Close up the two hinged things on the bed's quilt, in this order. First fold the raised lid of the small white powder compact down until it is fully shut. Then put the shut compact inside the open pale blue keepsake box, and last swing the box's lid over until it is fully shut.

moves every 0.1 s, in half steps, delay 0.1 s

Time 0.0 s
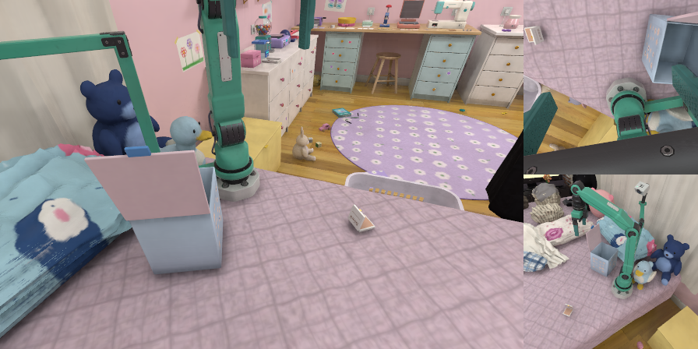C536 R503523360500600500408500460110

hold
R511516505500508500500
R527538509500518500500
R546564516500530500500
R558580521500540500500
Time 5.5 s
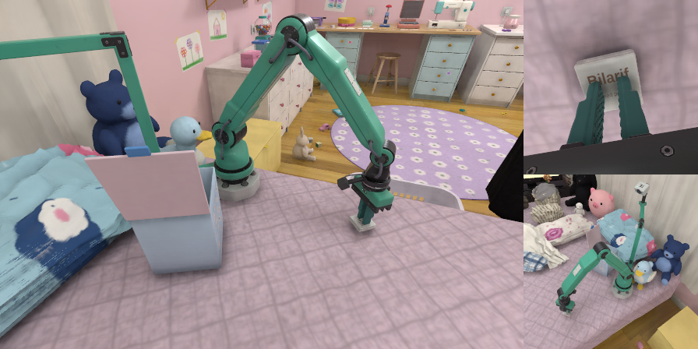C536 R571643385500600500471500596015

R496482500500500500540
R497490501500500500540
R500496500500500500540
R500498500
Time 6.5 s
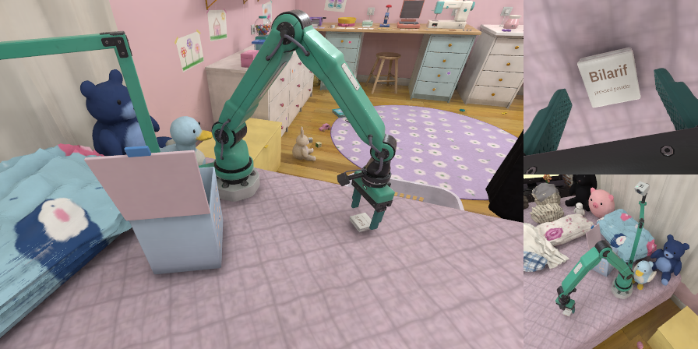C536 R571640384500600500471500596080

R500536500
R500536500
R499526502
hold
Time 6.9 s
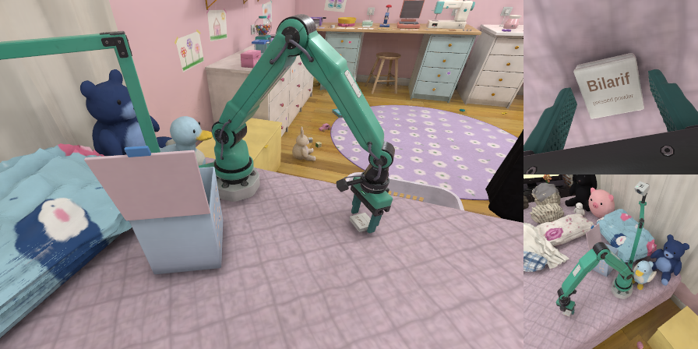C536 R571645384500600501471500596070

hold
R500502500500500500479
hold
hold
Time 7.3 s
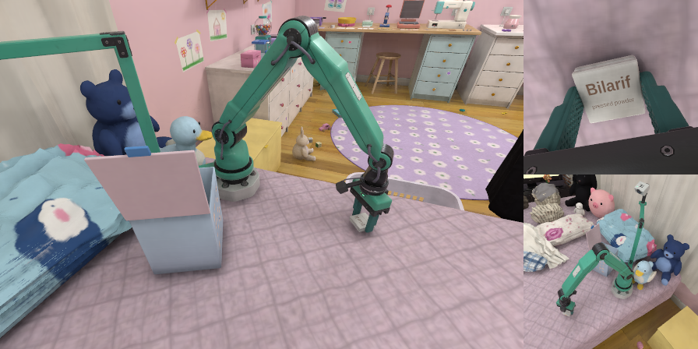C536 R571646385500600500471500596054

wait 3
R496474500500490500500
R485446498500482500500
R460422492500474500500
R433414487500468500500
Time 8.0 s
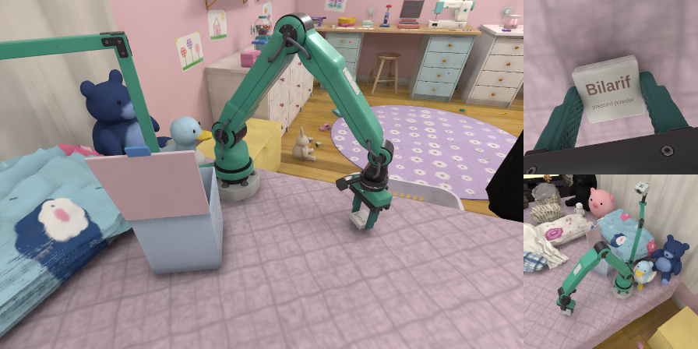C536 R569641384500600500465500594054

R408416482500464500500
R393420480500462500500
R382426478500462500500
R378430478502462501500
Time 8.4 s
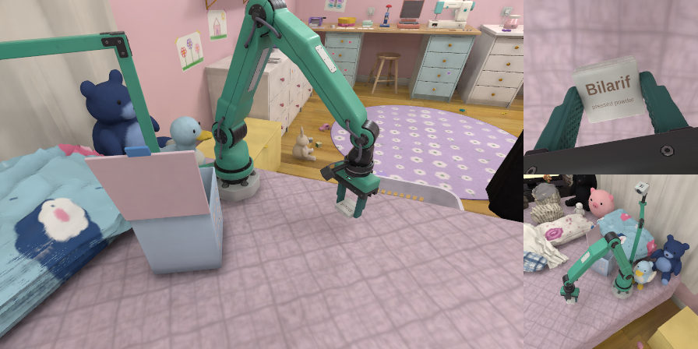C536 R555627381501600500447500585054

R376432476502462501500
R378432478502460501500
R377432479502460501500
R376430481502462501500
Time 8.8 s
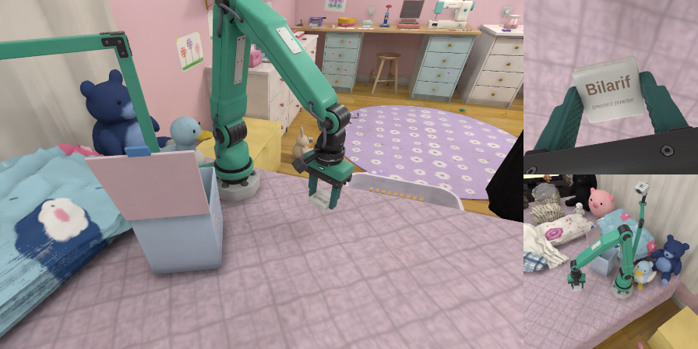C536 R534616377500600500430500571054

R373428482500462500500
R374428480500462500500
R375428478500462500500
R378428478502460501500
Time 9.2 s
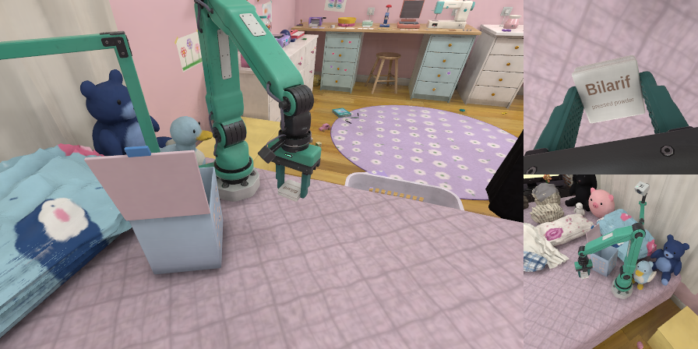C536 R514604374500600500416500554054

R375432478502460501500
R372438479502460501500
R365450479500460500500
R362462477500460500500
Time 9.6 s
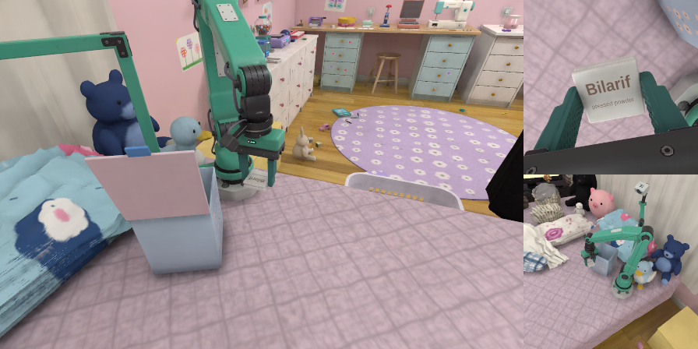C536 R493593370500600500406500534054

R360478476500460500500
R358490475500460500500
R357500474500460500500
R358508475500462500500
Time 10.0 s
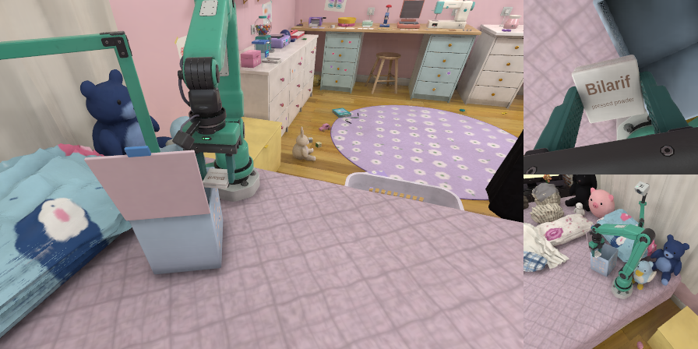C536 R470590366500600500401500511054

R372512479500466500500
R397512484500472500500
R434510490
hold
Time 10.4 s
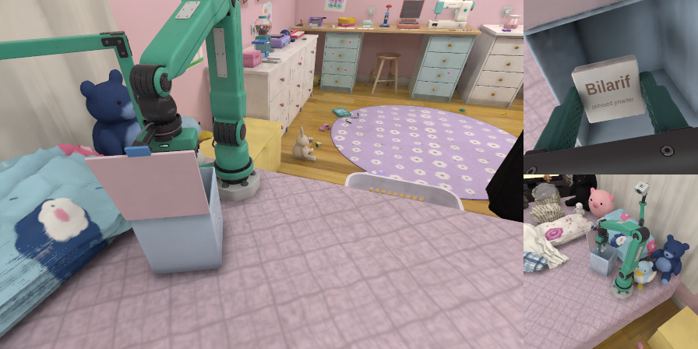C536 R450591363500600501400500493054

hold
hold
hold
hold
R500532496500498500500
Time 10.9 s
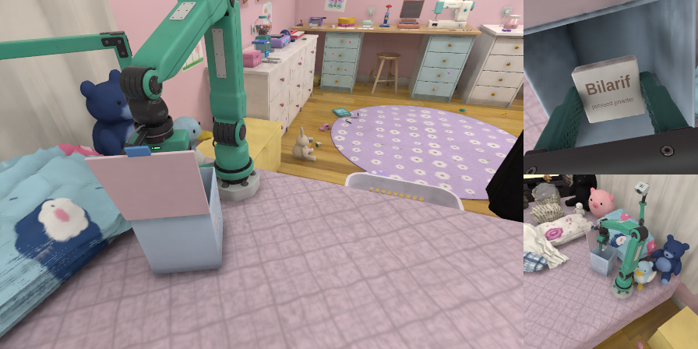C536 R448592363500600500400500491054

R502564492
R502598492
R501612494
R499620497
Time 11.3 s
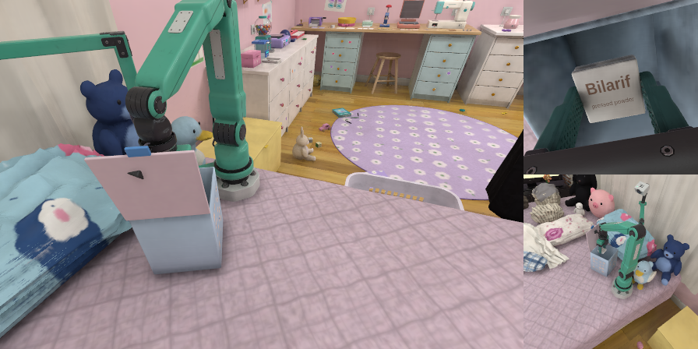C536 R448603361500600501401500490054

R497622501
R498622503
R498620503
R500614500
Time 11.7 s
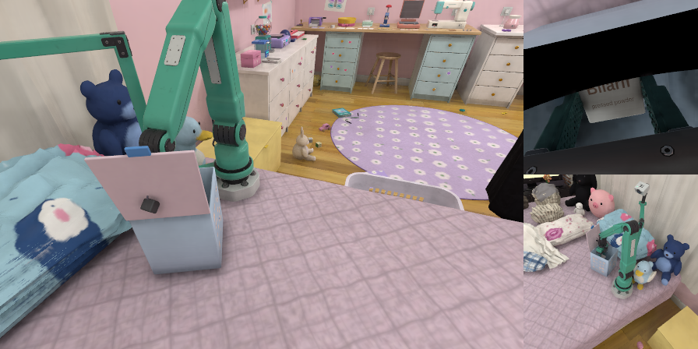C536 R448623361500600501401500490054

R501604498
R501584498
R500562500
R500546500
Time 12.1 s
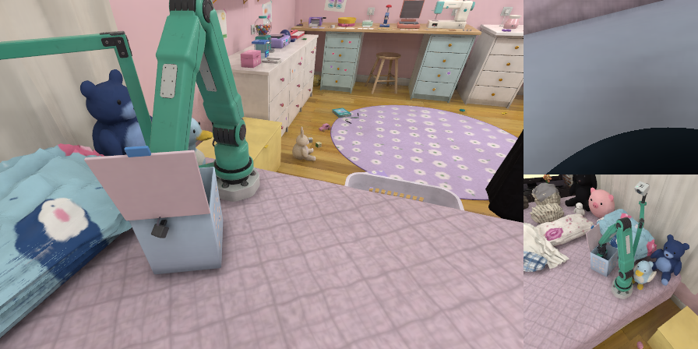C536 R448639361500600501401500490054

R500536500
R499524502
hold
R500504500
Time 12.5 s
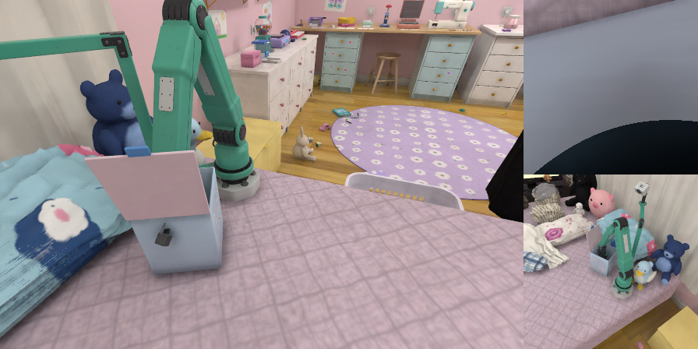C536 R448645361500600500401500490054

hold
hold
R500500500
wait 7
R500500500500500500514
hold
hold
hold
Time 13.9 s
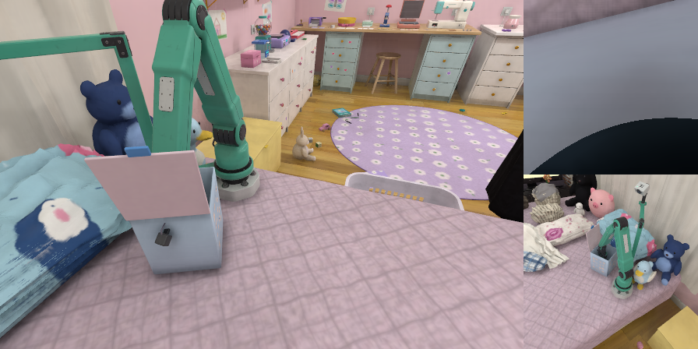C536 R448645361500600500401500490068

R500496500
R500478500
R499454502
R502430501
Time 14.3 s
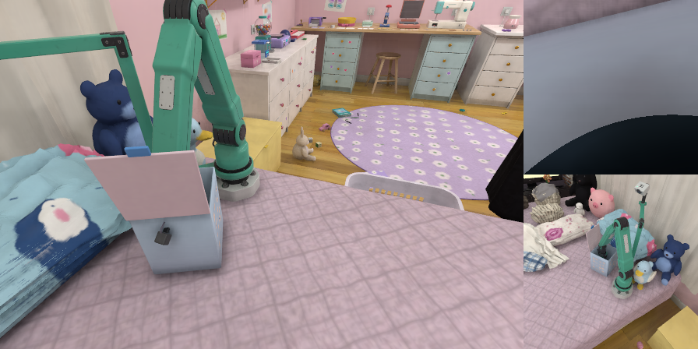C536 R448643361500600500401500490068

R502410501
R500392500
R500378500
R500370500
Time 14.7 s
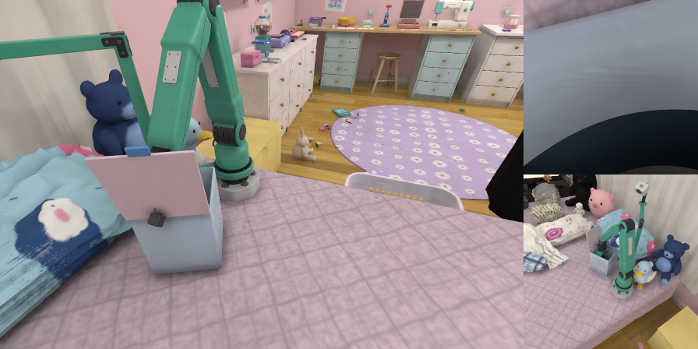C536 R448628361500600500401500490068

R502368497
R502368489
R501368482
R501368475
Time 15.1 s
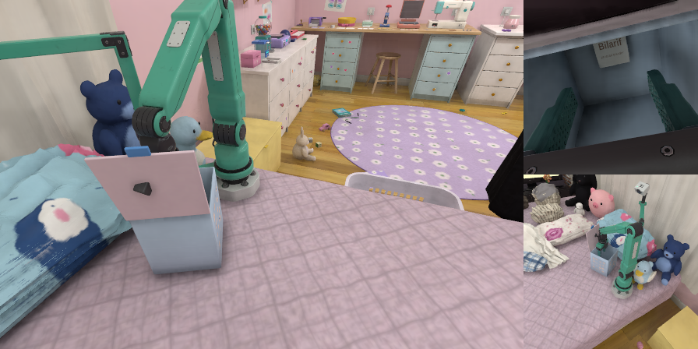C536 R448606361500600500401500490068

R500368472
R504368470
R504368470500500500490
R504368467
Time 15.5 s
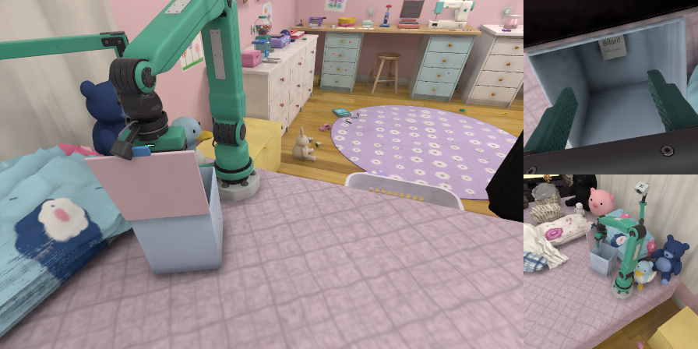C536 R448584356500600500401500490068

R502370466
R504374463
R506382459
R506404455
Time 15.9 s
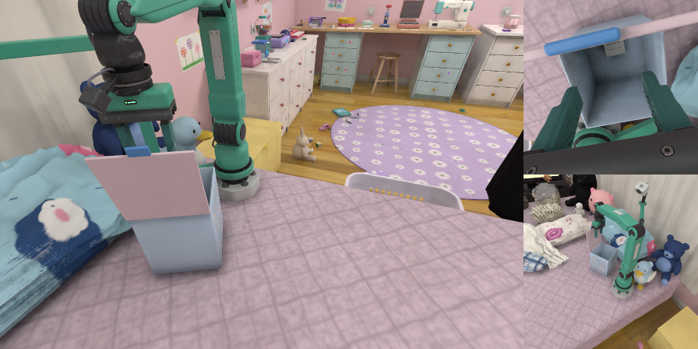C536 R449563351500600500401500490058

R504430455
R504460467
hold
hold
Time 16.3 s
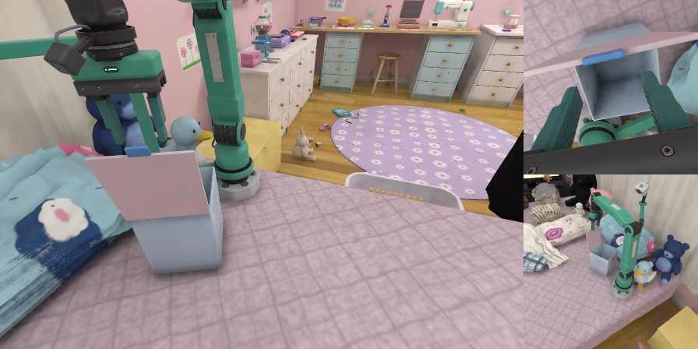C536 R450552344500600500401500490058

hold
hold
R500504484
R502510471500500500490
R503514464
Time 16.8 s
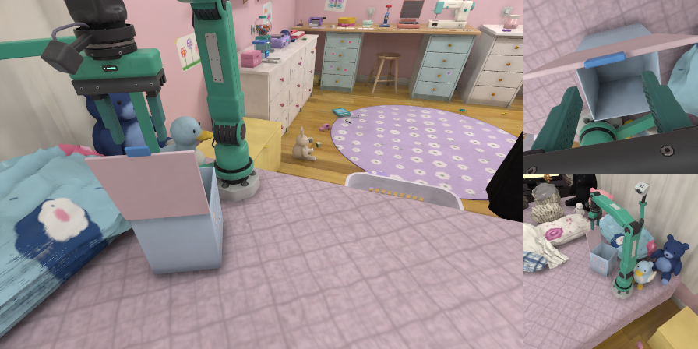C536 R450551344500600500401500490058

R503512469
R502508480
hold
hold
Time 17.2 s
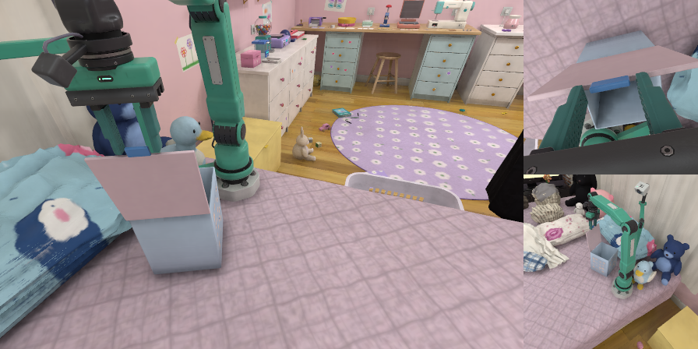C536 R450553338500600500401500490048

R500500500500500500486
hold
R499500502
R498498515
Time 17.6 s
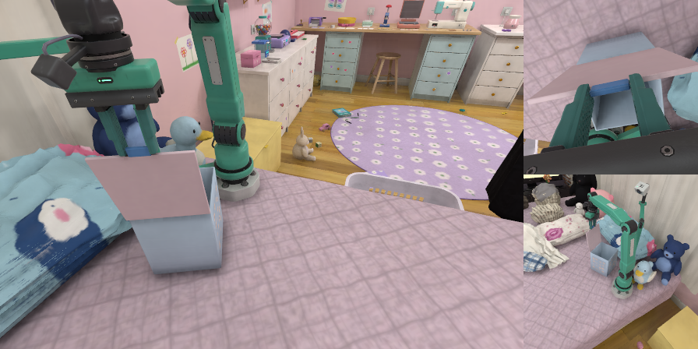C536 R450553338500600500401500490036

R495494535
R492492568
R490496597
R490504618
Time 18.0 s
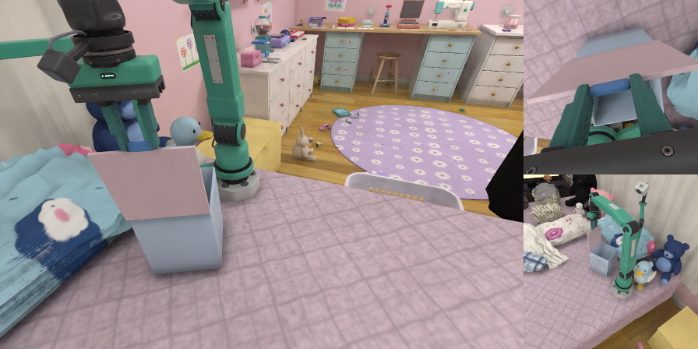C536 R450553343500600500401500490036

R490516625
R489530622
R488544617
R489560610
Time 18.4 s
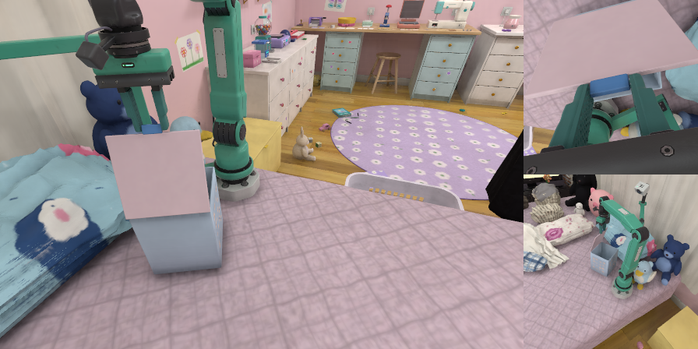C536 R448555362499600500401499490036

R491572604
R493586596
R493596585
R493604573
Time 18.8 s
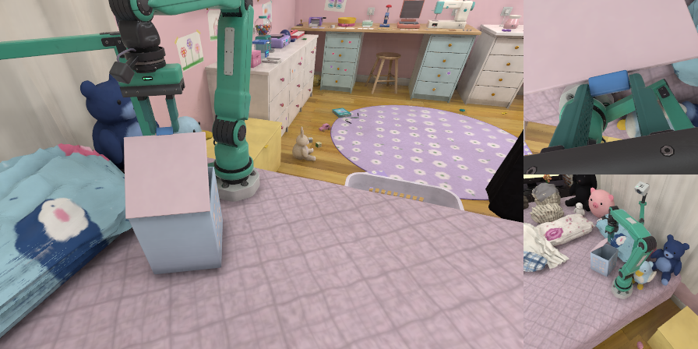C536 R446566380499600500401499490036

R494608560
R496598545
R497582531
R499562518
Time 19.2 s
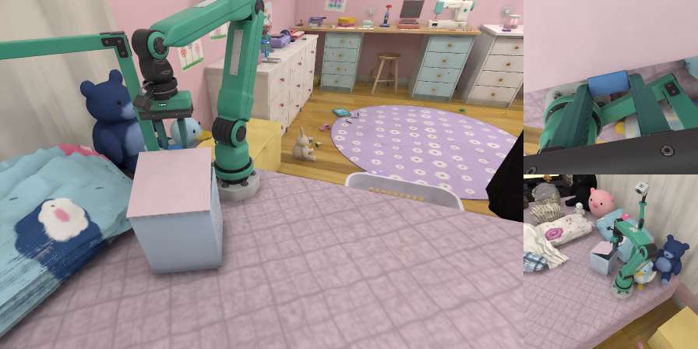C536 R445583391499600500401499490036

R498548511
R499534506
R498526503
R499518502
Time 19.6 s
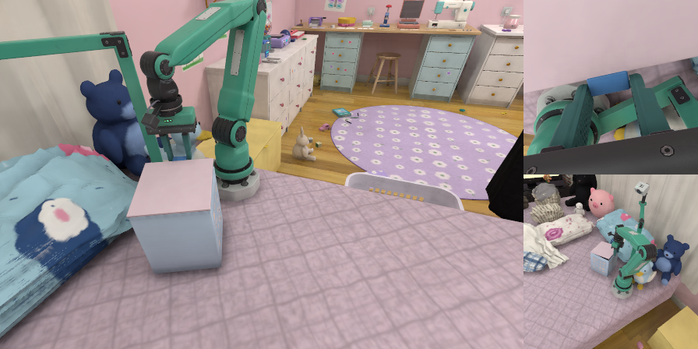C536 R444592393500600500401500490036

R499514502
R499512502
R500510500
R500508500
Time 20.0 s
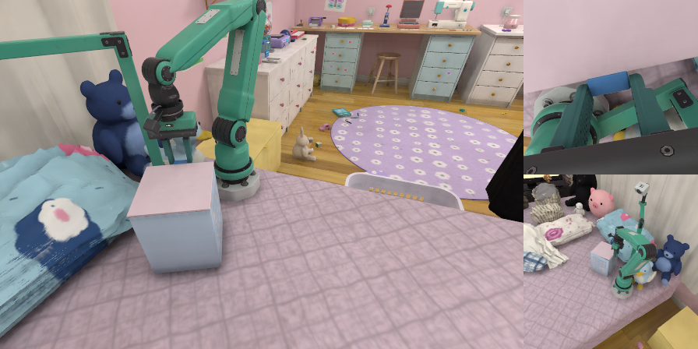C536 R444595393500600500401500490036

R502508501
hold
R500506500
hold
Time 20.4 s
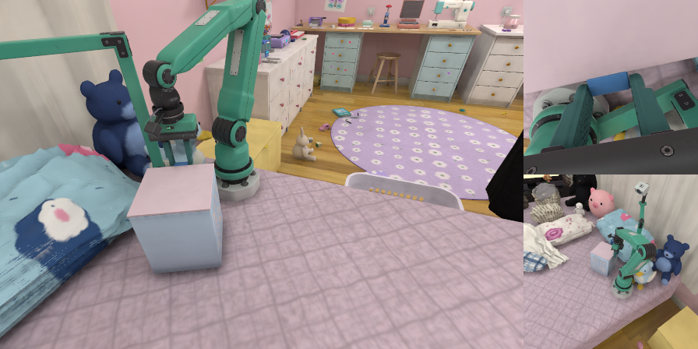C536 R444597393500600500401500490036

hold
hold
R500500500500500500514
hold
hold
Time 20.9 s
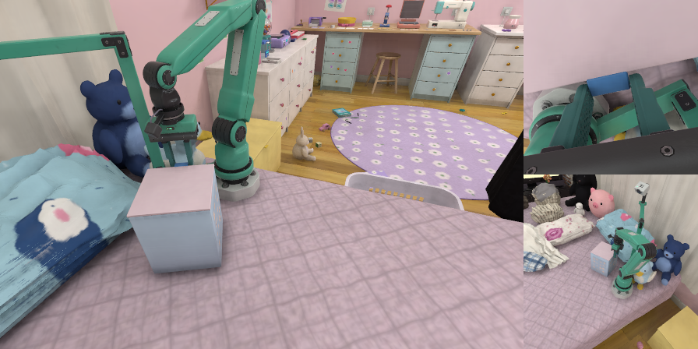C536 R444597393500600500401500490036

hold
R500496500500500500530
R501478503
R500454507
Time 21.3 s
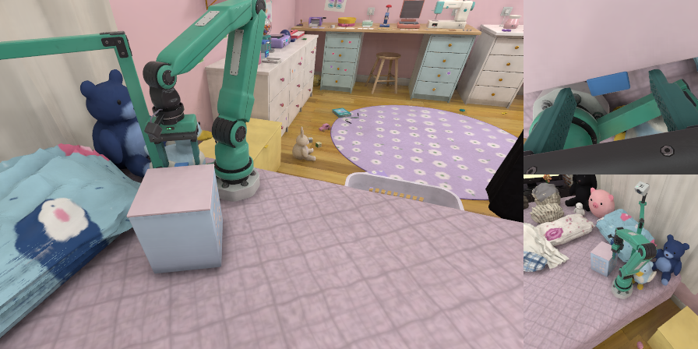C536 R444597394500600500401500490080

R499426506
R498406503
R499402502
R499412502
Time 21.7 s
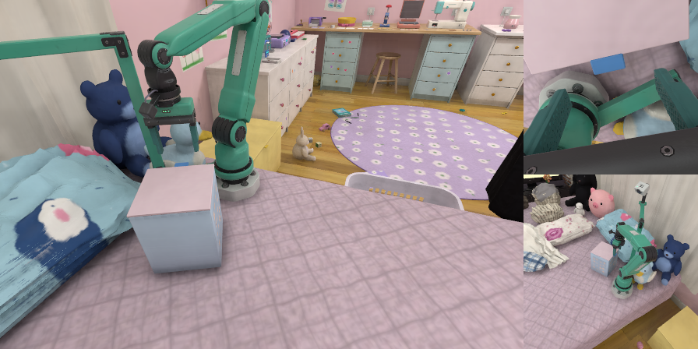C536 R444585394499600500401499490080

R501440503
hold
hold
hold
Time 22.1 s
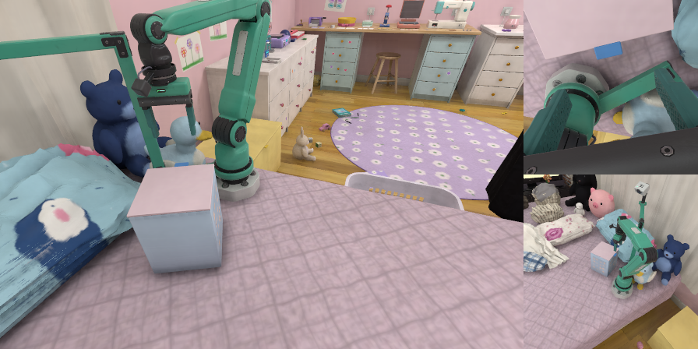C536 R444575395500600500401500490080

hold
hold
hold
hold
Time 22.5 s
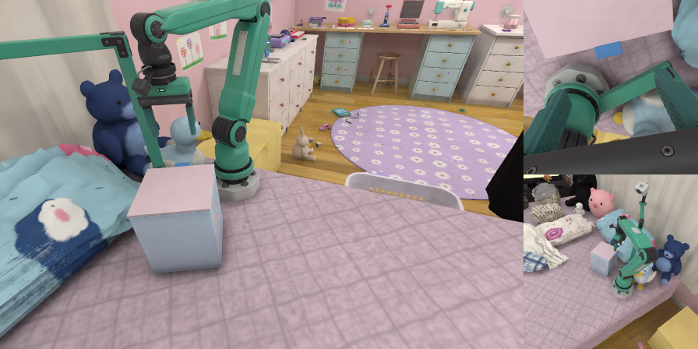C536 R444575395500600500401500490080

hold
hold
hold
hold
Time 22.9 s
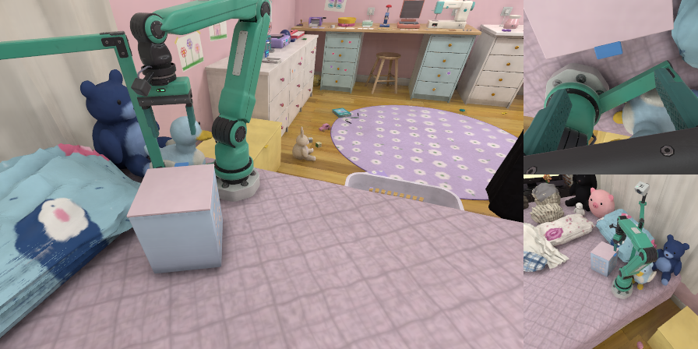C536 R444575395500600500401500490080

done
